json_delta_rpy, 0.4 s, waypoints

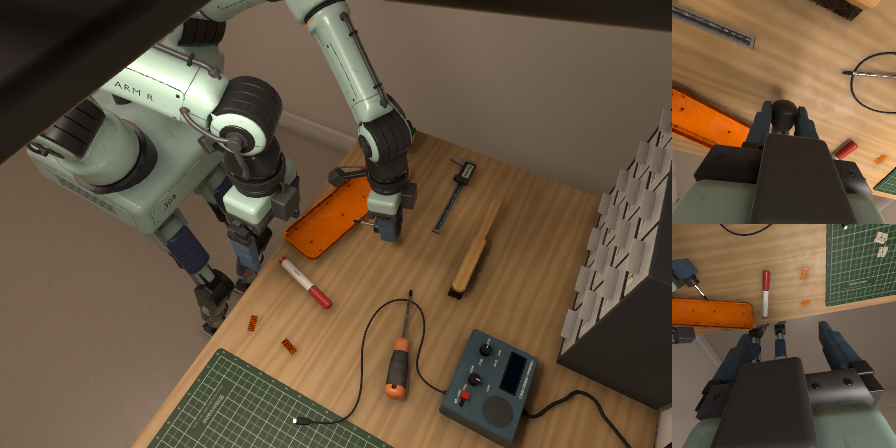R 388 -183 227, 0 0 -100, 0 -100 0, 94. L 500 24 64, 14 2 -99, 16 -99 0, 35. Camera 661 -476 800, -28 50 -82, 87 48 0

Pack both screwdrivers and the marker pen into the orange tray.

{"right": {"position": {"x": -0.1, "y": -0.1, "z": -0.1}}, "left": {"position": {"x": -38.0, "y": 56.8, "z": 31.0}, "rotation": {"roll": 0.1, "pitch": 0.4, "yaw": 31.0}, "grip": 0.31}}
